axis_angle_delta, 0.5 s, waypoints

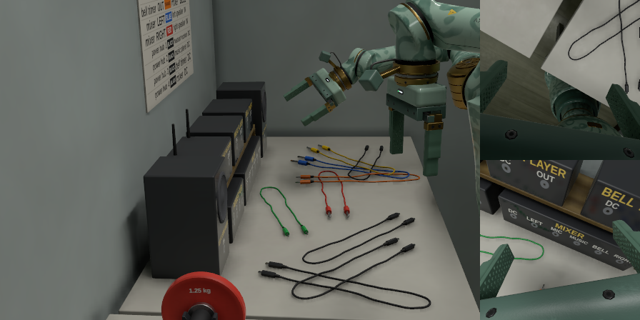R 439 -534 216, 85 -9 -52, 13 -92 37, 110. L 470 213 302, 0 0 -100, 0 -100 0, 110. Base. Camera 934 1148 622, -19 -94 -30, -98 21 -4

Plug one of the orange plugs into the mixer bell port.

right position: -9.9 -3.1 -5.5; rotation: 0.53 0.52 -0.67 37.3
left position: 0.0 0.0 0.0
base: 0.0 0.0 0.0
